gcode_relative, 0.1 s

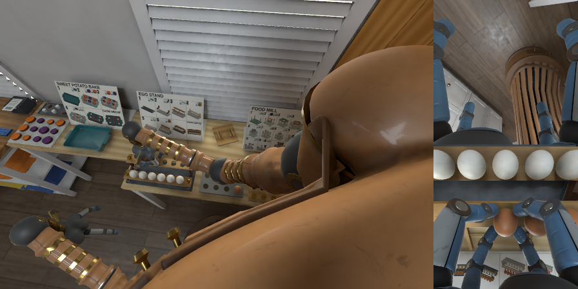R 625 31 125, 0 0 -100, 100 6 0, 43, tips 0 -31 179, 31 -1 179, 0 32 179, -31 0 179. L 435 418 131, 0 0 -100, 86 -50 0, 195, tips 0 110 179, 110 0 179, 0 -110 179, -110 0 179. Base. Camera 91 -35 991, 42 -28 -86, -56 -83 0

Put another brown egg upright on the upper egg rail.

T1 G91 G1 X0.0 Y0.0 Z0.0 A0.0 B0.0 C0.0 S51.6
T1 M100 (thumb) 0.0 -1.5 0.0
